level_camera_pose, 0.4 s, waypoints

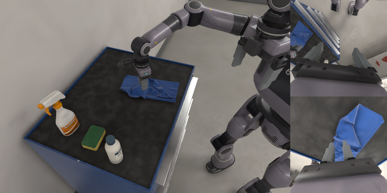R -29 639 639, 0 100 0, -34 0 94, 28. L 282 368 405, 0 100 0, 39 0 -92, 94. Camera 1595, -2 75 66, 100 3 0
R493660410500600500466500594028 L570592351500600500539500408094

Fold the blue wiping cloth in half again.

R491662406500600499460501592028
